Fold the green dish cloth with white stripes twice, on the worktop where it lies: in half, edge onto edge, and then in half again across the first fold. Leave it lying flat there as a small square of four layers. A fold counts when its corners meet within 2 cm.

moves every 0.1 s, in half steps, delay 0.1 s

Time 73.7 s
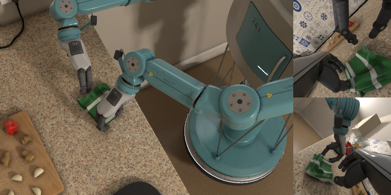C563 R469780402504590456534458416025t515527624i521567625m504567625e517753474 L489793383504600494570502571043t515482624i521423625m504425625e568735366

Lt500510500i500497500
Lt501507500i500501500m500499500
L501496499t501504500
L501486499t501502500
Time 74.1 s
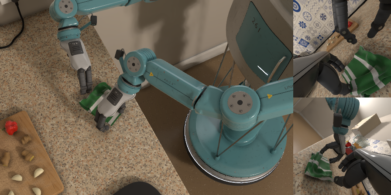C563 R469780402504590456534458416025t515527624i521567625m504567625e517753474 L489792383504600494570501571052t515489624i521422625m504422625e568735365

L501472499499504501500t500498500e499478487
L503458497500508500500t500495500
L503450494500510500500t500495500
L503452494500512500500
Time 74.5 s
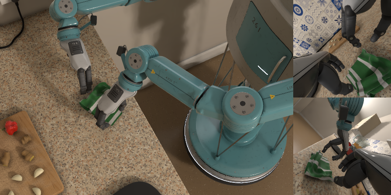C563 R469780402504590456534458416025t515527624i521567625m504567625e517752474 L490785382503600494574502568049t515486624i521422625m504422625e568730361

L501468493500510500500
hold
L500498500
hold
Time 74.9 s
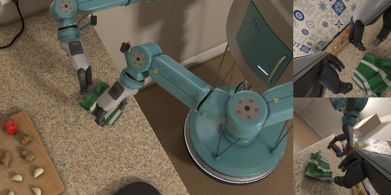C563 R469780402504590456534458416025t515527624i521567625m504567625e517753474 L490781381503600494576502564048t516485624i521422625m504422625e568729359

hold
Lt502498500i500498500
Lt522489500i501488500m500491502
Lt546466490i503459491m500472503
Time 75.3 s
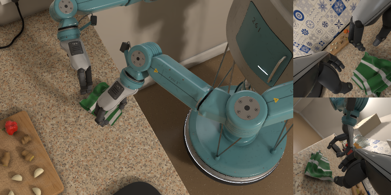C563 R469780402504590456534458416025t515527624i521567625m504567625e517753474 L490780381503600494576502565048t521482625i521419625m504421626e568728359

Lt551445473i504449482m500448494
Lt529433458i505451473m500439479
Lt496440458i503474482m500454476
Lt486463473i502488490
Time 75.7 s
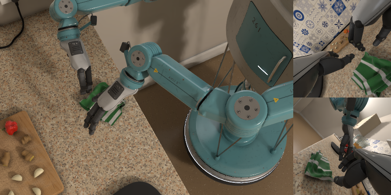C563 R469780402504590456534458416025t515527624i521567625m504567625e517753474 L490781381503600494576502565040t571414587i526362602m504356611e568729359

Lt493486488i501495496
Lt495499502i501503504m500516512
Lt493509512i502512511m501570521
Lt484516517i502525519m501605488
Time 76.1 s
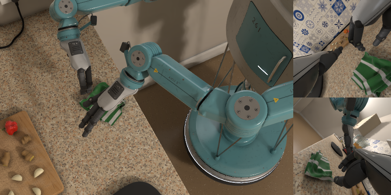C563 R469780402504590456534458416025t515527624i521567625m504567625e517753474 L490781382503600494576502565009t556404584i528366607m505393627e568729359

Lt476519514i502525516m501588449
Lt479514509m501544440
Lt488509504i500510505
Lt496503499m500500489
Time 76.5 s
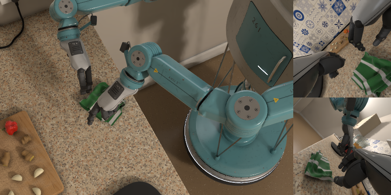C563 R469780402504590456534458416025t515527624i521567625m504567625e517753474 L490781381503600494576502565000t533420595i529387620m506460568e568729359

Lt499502500m500499496
R501500501501504499500t500499500i500501500m500501500 L503500500499504499500t500501499
R504498504507512499500 L511500503497514497500m500500499
R507496507511520497500t500498500i500501500m500501500 L521498504496524496500t500501500
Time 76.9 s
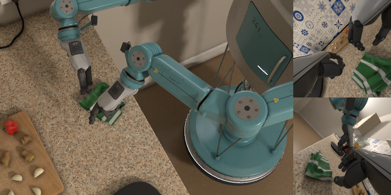C563 R469780402502591458531459414026t515526624i521567625m504567625e518754476 L491781382504600493579501561000t533421594i529390622m506459564e569728357

R511496508513526496500t500499500m500501500 L527498504494532497500
R514496508514530494500t500499500i500501500m500501500e514532540 L528498506494536497500
R517498508514532494500m500501500 L530500507493536496500
R520498506516532493500t500499500i500501500m500501500 L528500508493536496500
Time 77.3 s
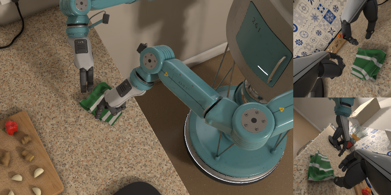C563 R471779405497595468511468406028t515525624i521568625m504568625e521761483 L497780383504599487592502540000t533422594i529390622m505460564e572728349

R520498503514532491500 L527502510493538496500e514488469
R517498503513532490500t500498500i500501500m500501500 L528504508493538496500e514490472
R518500501513532490500 L527504510492536497500e516494473
R520500500511534489500i500502500m500501500 L525506511493536499500
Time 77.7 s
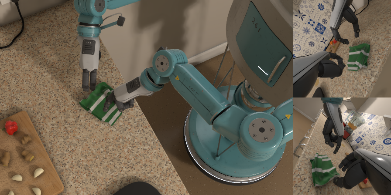C563 R475779406497598478486478403031t515524624i521569625m504569625e523764487 L503781385502598480599501514000t533422594i529390622m505460564e576727343

R523502497513534487500m500501500 L523506511493536499500
R521504496511532486500m500501500 L524508510493536499500
R523504494511532486500m500501500 L523508511492538500500
R525504494508534486500t500499500i500501500m500501500 L521510513492538500500
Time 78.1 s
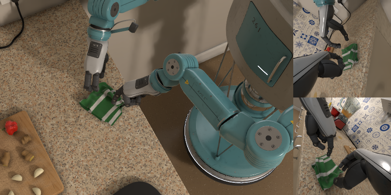C563 R480780405502599487462489408032t515523624i521571625m504571625e525766486 L507782387496597475599501486000t533422594i529390622m505460564e579727338

R527504493508534486500 L521512513492536500500
R524506493508532486500t500498500m500501500 L520512511494534500500
R520504494506526489500 L516510510496528501500e510494487
R514504494503518492500 L510506507497518500500
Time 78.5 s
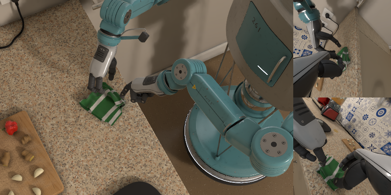C563 R486781404510599491440499420035t515522624i521572625m504572625e527768483 L511785390488595472592500461000t533422594i529390622m505460564e581727335

L504502504497508500500
L501502501500502500500
R500500500
hold
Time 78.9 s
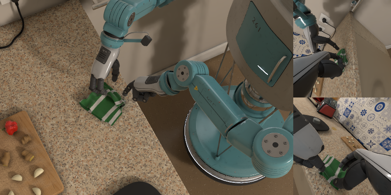C563 R486781404511599491438500421035t515522624i521572625m504572625e527768482 L511785390487595472591500459000t533422594i529390622m505460564e582726335

hold
R501512501503500503500 L494508500
R503526503504500504500 L490522499
R503534503504500504500 L490530499
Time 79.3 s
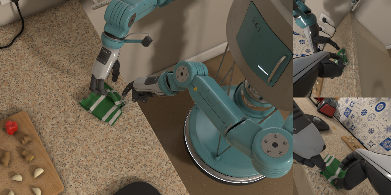C563 R487783404509599493438500421035t515522624i521572625m504572625e528769483 L510787390488595472591500460000t533422594i529390622m505460564e581727335

R501534501 L494530497
R501528499 L497524497
R500522500 L497518497
R500514500 L497510497
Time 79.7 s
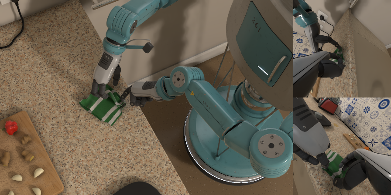C563 R487789404508599494438500421035t515522624i521572625m504572625e530771484 L510792389488595472591500460000t533422594i529390622m505460564e581731336

R500510500 L499506499
hold
hold
Li500501500
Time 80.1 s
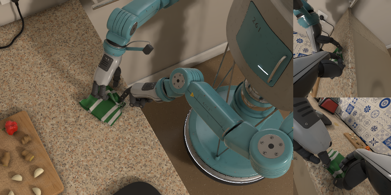C563 R487791404508599494438500421035t515522624i521572625m504572625e530772484 L509792389487595472591501459000t533422594i529390621m505460564e582731336

L500504500
hold
Rt501504500i500497500m500495500
Rt501505500i500496500
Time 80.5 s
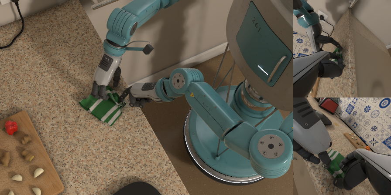C563 R487791404508599494438500421034t515522624i521571625m504571625e530772484 L509793389487595472591501459000t533422594i529390621m505460564e582731336

Rm500495500
Rt500504500i500496500m500495500
Ri500496500m500495500 Li500502500
Rt500503500i500496500m500495500
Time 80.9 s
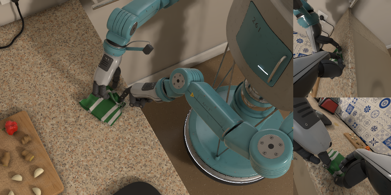C563 R487791404508599494438500421023t515528624i521566625m504564625e530772484 L509793389487595472591501459000t533422594i529390621m505460564e582731336

Rt500503500i500496500m500495500
Rt500503500i500496500m500495500
Rt500503500i500496500m500495500 Li501501501
Rt500504500i500496500m500494499
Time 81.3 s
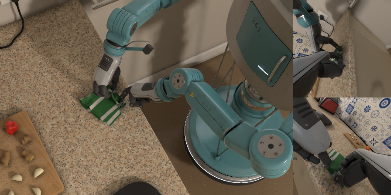C563 R487791404508599494438500421014t515531624i521561625m504558626e530772484 L509793389487595472591501460000t533422594i529390620m505460564e582731336

Rt500504500i500496500m500494499 Li501502502
Rt500504500i500496500m500495500
Rt500504500i500496500m500496500
Rt500504500i500495500m500496500
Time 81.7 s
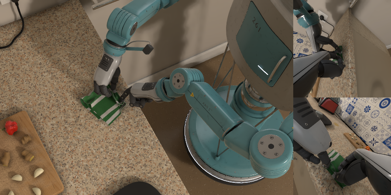C563 R487791404508599494438500421004t516535624i521557625m504552625e530772484 L509792389487595472591501460000t533422594i529390622m505460564e582731336

Rt500504500i500495500m500495500
Rt500504500i500495500m500495500
Rt500504500i500495500
Rt500506500i500494499 Li501501500
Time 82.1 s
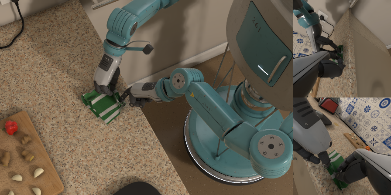C563 R487791404508599494438500421000t516537625i521552626m504548626e530772484 L509792389487595472591501459000t533422594i529390622m505460564e582731336

Rt500507499m500498499
Rt500505499i500496499
Rt500510497i499493498m500496498
Rt501514495i499491496m501495497 Li500501500
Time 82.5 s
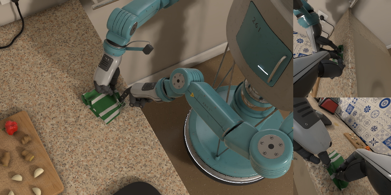C563 R487791404508599494438500421000t516538626i521551626m504548626e530772484 L509792389487595472591501460000t533422594i529390622m505460564e582731336

hold
hold
Ri499492497
R499498501
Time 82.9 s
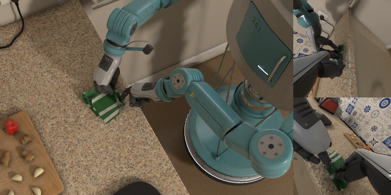C563 R487791404508599494438500421000t516537625i521549625m505547625e530772484 L509793389487595472591501459000t533422594i529390621m505460564e582731336

R497492503500502500500
R496486504500506500500
R493484507500508500500 Li501502500
R492486508500510500500
